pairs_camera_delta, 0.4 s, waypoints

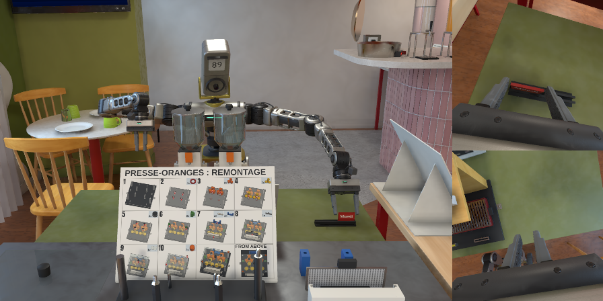R -362 -9 1766, 1 100 2, -100 1 3, 22. L 446 227 1541, 0 93 -37, -100 1 3, 69. Base. Camera 762, -2 -95 -31

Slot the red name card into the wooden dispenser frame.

R: position x=+0 y=+0 z=+0 | L: position x=-1 y=+7 z=+3 | base forward=+0 left=+0 turn_left=+0.0
